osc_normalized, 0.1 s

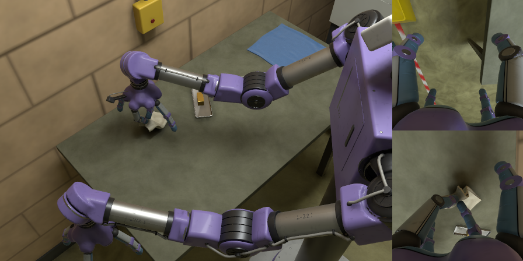R 715 -250 81, 0 0 -100, -30 -95 0, 1, tips 0 -10 179, 115 0 177, 0 10 178, -115 0 177. L 736 258 92, 0 0 -100, 0 -100 0, 195, tips 0 110 179, 110 0 179, 0 -110 179, -110 0 179. Camera 365 682 1244, 11 -61 -79, -99 -14 -3

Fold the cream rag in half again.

[-0.018, -0.054, -0.041, 0.000, 0.000, 0.000, 1.00, 0.000, 0.000, 0.000, 0.000, 0.000, 0.000, 0.000, 0.000, 0.000, 0.000, 0.000, 0.000, 0.000, 0.000, 0.000, 0.000, 0.000, 0.000, -1.00, 0.000, 0.000, 0.000, 0.000, 0.000, 0.000, 0.000, 0.000, 0.000, 0.000, 0.000, 0.000]
